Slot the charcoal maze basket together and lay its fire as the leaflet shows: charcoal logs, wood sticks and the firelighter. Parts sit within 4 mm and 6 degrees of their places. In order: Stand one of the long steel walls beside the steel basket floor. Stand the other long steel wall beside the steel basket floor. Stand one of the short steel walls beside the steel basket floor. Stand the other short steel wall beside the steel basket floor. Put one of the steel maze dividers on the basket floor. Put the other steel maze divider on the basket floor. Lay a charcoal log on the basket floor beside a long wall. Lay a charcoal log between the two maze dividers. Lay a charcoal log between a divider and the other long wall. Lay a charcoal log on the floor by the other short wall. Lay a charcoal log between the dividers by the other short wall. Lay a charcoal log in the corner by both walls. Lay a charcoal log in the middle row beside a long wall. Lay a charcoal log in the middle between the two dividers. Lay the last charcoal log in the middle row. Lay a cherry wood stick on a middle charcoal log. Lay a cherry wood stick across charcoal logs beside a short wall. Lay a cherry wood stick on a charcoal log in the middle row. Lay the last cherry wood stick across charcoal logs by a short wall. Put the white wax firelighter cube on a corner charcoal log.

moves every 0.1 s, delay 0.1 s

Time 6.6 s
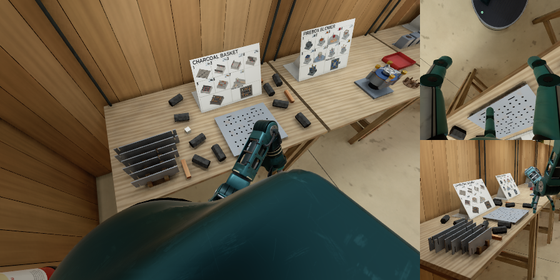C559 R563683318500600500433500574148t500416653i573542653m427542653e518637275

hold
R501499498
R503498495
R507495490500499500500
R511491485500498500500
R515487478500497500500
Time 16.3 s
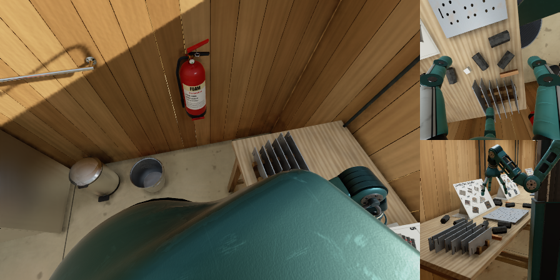C559 R599652264500600500417500556148t500416653i573542653m427542653e536636255

B489500500
B489500500
R500500500 B489500500
B489500500
B489500500
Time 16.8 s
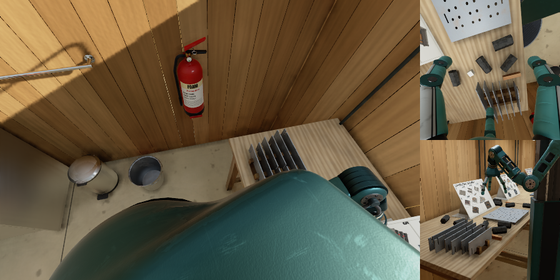C559 R599652264500600500417500556148t500416653i573542653m427542653e536636255

B489500500
B489500500
B490500500
B490500500
B491500500
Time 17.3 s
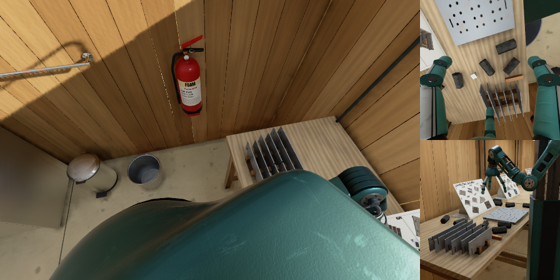C559 R599652265500600500417500556148t500416653i573542653m427542653e536636255

B491500500
B492500500
B493500500
B494500500
B495500500
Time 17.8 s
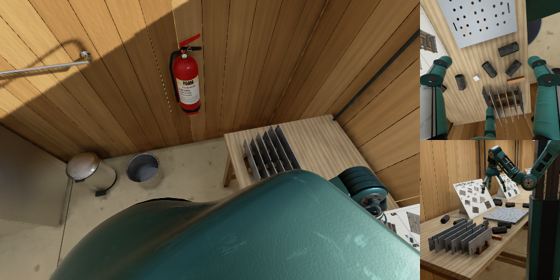C559 R599652265500600500417500556148t500416653i573542653m427542653e536636255

B495500500
B496500500
hold
B498500500
hold
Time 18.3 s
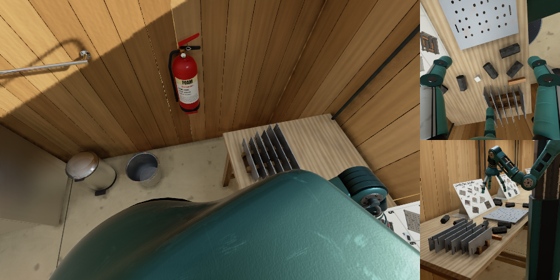C559 R599652265500600500417500556148t500416653i573542653m427542653e536636255

hold
hold
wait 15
R500501500
R500507500e500507500
R500516500e500516500
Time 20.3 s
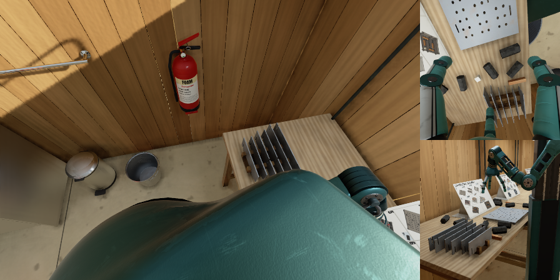C559 R599652264500600500417500556148t500416653i573542653m427542653e536637255

R499523500e499522500
R500524500e499523500
R500521500e500522500
R500515500e502518501
hold
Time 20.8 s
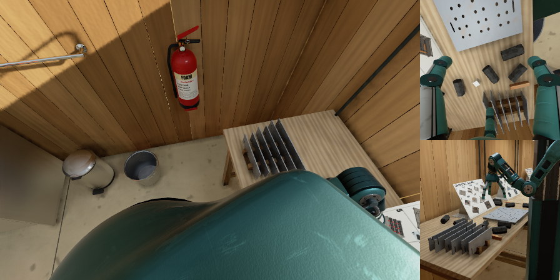C559 R599653264500600500417500556148t500416653i573542653m427542653e536637255

R500501500
hold
hold
hold
B500500499
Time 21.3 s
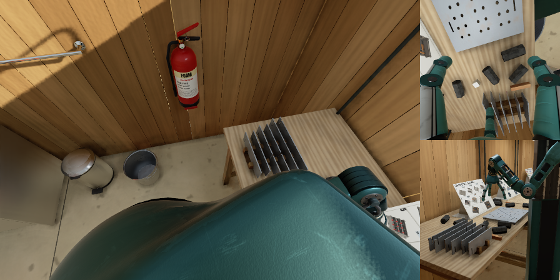C559 R599652265500600500417500556148t500416653i573542653m427542653e536636255

B500500493
B500500481
B500500467
R501500499 B500500455
B500500445
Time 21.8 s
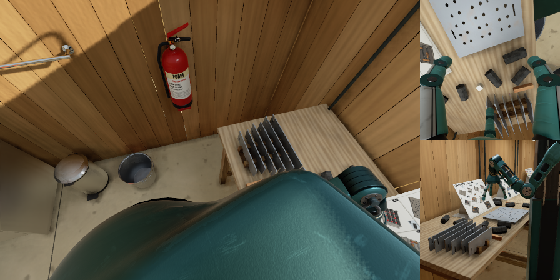C559 R599652264500600500417500556148t500416653i573542653m427542653e536636255

B500500436
R500500499 B500500429
B500500424
B500500421
B500500420
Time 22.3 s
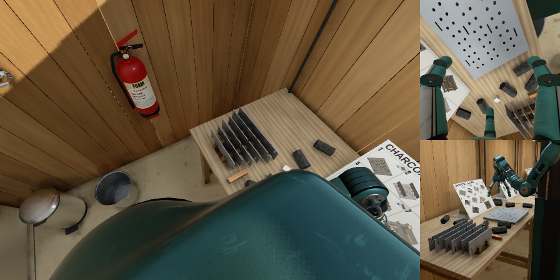C559 R599652264500600500417500556148t500416653i573542653m427542653e536636255

B500500422
B500500426
B500500432
B500500440
B500500449
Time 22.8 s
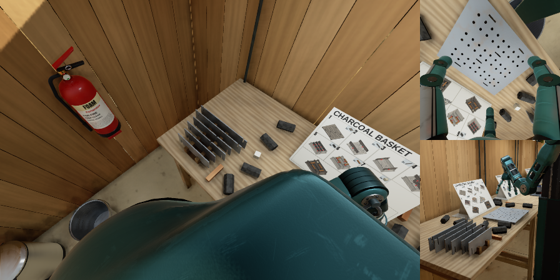C559 R599652264500600500417500556148t500416653i573542653m427542653e536636255

B500500461
R499500501 B500500473
B500500486
R499500501
hold
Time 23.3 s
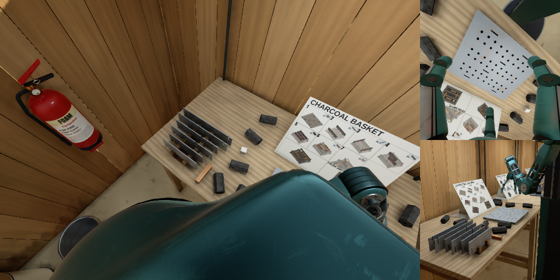C559 R599652264500600500417500556148t500416653i573542653m427542653e536636255

hold
hold
hold
R498500503500499500500t500506500i495497500m505497500
R494500507500497500500t500512500i490494500m510494500
R489500513500495500500t500511500i490494500m510494500
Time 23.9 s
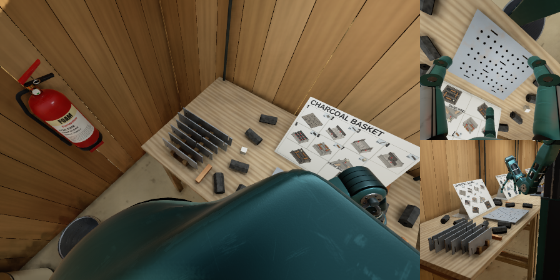C559 R598652265500600500416500555144t500419653i570540653m430540653e535636256

R485500519500493500500t500509500i491495500m509495500
R479500527500490500500t500506500i491495500m509495500
R475501533500487500500t500505500i491495500m509495500
R472501535500486500500t500505500i491495500m509495500
R471501536500486501500t500507500i491495500m509495500
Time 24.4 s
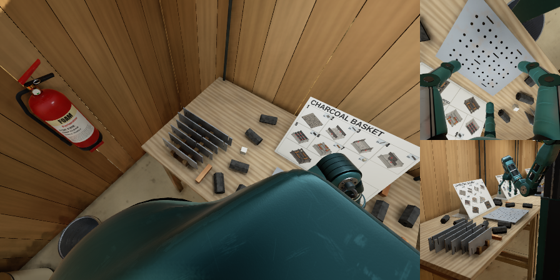C559 R588652278500600500408500539112t500433653i554531653m446531653e528638260

R471501537501486501500t500508500i491495500m509495500
R472500537501486501500t500508500i490494500m510494500
R472500537501485500500t500508500i490494500m510494500
R472501537500485500500t500508500i490494500m510494500
R471501537500486500500t500508500i489494500m511494500
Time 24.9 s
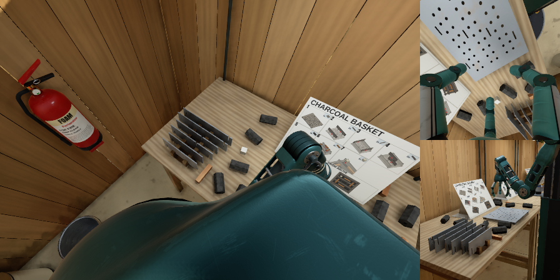C559 R573653298500600500401500514082t500445653i540523653m460523653e521639266

R471501536500486501500t500509500i489494500m511494500
R471502536501486501500t500512500i490494500m510494500
R471502537501486501500t500512500i495497500m505497500
R470503537501487500500t500513500i497498500m503498500
R470504536501487500500t500503499i495497499m505497499
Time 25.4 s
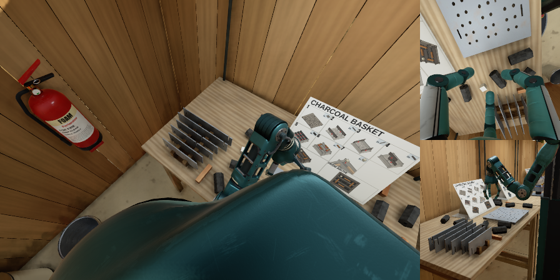C559 R558654317500600500401499489051t500461653i527516653m473516653e514639273

R469505535501487500500t500509497i487492495m513492495
R469505535500487501500t500504500i500500499m500500499
R469506535500487501500t500507499i496497498m504497498
R470506534501488500500t500500501i507504502m493504502
R469507533501488500500
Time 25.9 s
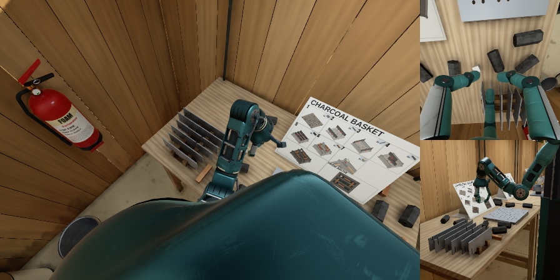C559 R542657336499600500406499466035t500471652i521512651m479512651e508637280

R468508533500488500500
R468508533500488500500
R468508533501488500500
R469507533501488501500
R469508533501489501500
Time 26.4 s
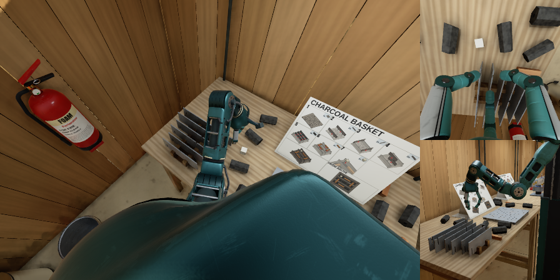C559 R526661353500600499416500446044t500470652i526515652m474515652e502633287

R469508534501489500500
R468508534501488500500
R469508533501488500500
R470507531501489500500
R475506526501491500500
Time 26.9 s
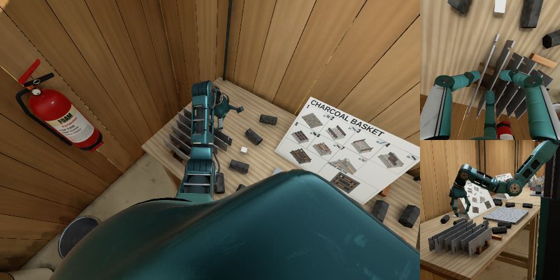C559 R510665371500600499429499430044t500470652i526515652m474515652e496625297

R480505521501492501500
R486503514500495501500
R492501509500497500500
R497500504
R499500501
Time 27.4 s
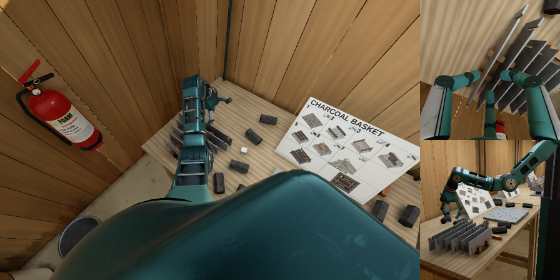C559 R501667380499600499436499423044t500470652i526515652m474515652e493621302

R500500500501500500500
hold
Rt500502500i498499500m502499500
R499502500t500504500i496498500m504498500
R499506501t500504500
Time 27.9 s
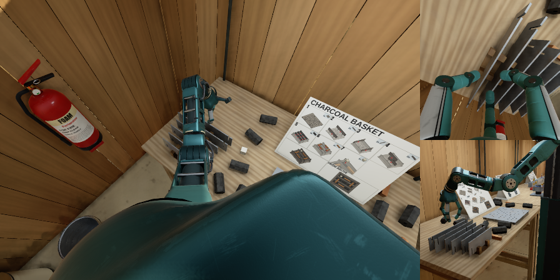C559 R501667380499600500437500423042t500471652i525515652m475515652e493621301

R498512501500499500500t500504500i496498500m504498500
R497517501t500504500i496498500m504498500
R496521501500499500500t500502499i498499499m502499499
R497523501501499500500t500509497i489493495m511493495
R498521501501499500500t500501500i498499500m502499500
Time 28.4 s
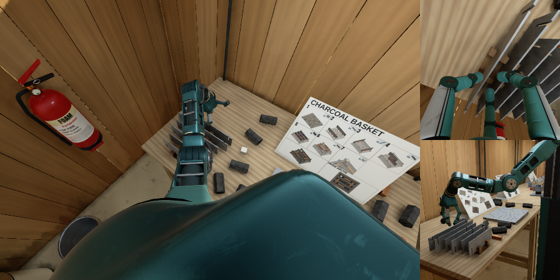C559 R500675381499600500438500422030t500477652i520512652m480512652e492621301

R500519500t500507498i491495497m509495497
R500514501t500497502i504502503m496502503
R501511500
R500507500
R500505500
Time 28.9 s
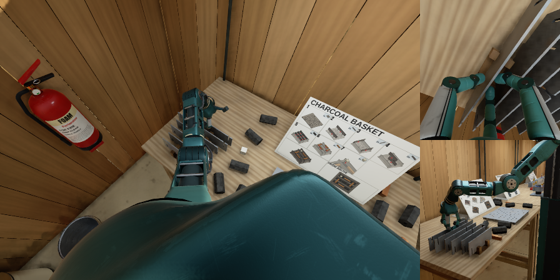C559 R500683381499600500438500421025t500479652i518510652m482510652e492621301

hold
hold
hold
Rt500505500i496497500m504497500
hold
Rt500505500i495497500m505497500
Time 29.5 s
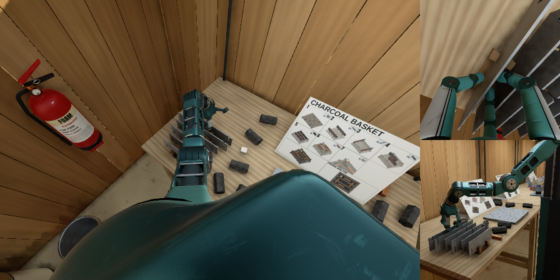C559 R500684381499600501438500421023t500480652i517510653m483510653e492621301

Rt500505500i495497500m505497500
Rt500505500i495497500m505497500
Rt500505500i495497500m505497500
Rt500505500i495497500m505497500
Rt500501500i495497500m503498500
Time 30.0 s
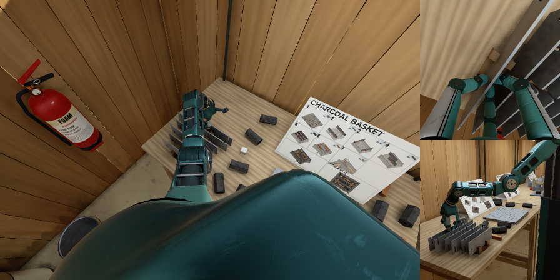C559 R500684381499600501438500421008t500487653i511506653m490506653e492621301

Rt500500499i494497499m500500499
Rt500506497i493496496m507496496
Rt500516492i483490487m518490488
Rt500524487i475485479m526485480
Rt500525485i473485477m526485479
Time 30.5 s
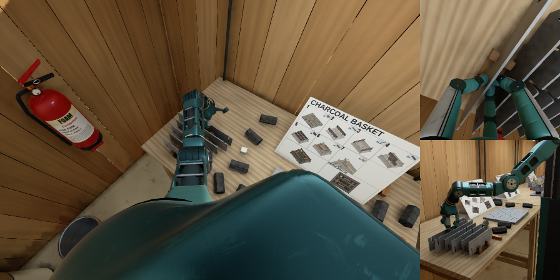C559 R500684381499600500438500421000t500488652i506503652m494503651e492621301

Ri474485478
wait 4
R501498500
hold
Ri475485479m525486480
Ri475485479m526485479
hold
R500497499
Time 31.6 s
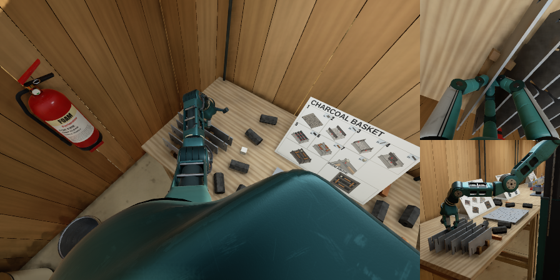C559 R500684381499600500438500421000t500489652i506503652m494503651e493621301

R500496499i474485478
R500493500
R500490500
R500486500
R500485499
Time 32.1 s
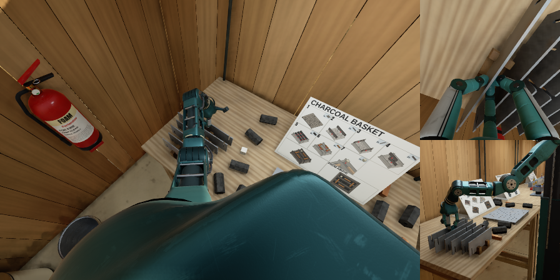C559 R500682380499600500438500421000t500489652i506503651m495503651e493622300

R500481499
R499479499
R499475500
R500473499
R500470500
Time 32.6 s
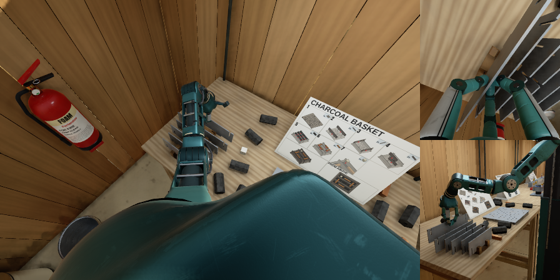C559 R500671380499600501438500421000t500489652i506503651m495503651e493621300

R500470500
R500473500
R500478499
R500485499
R500490500
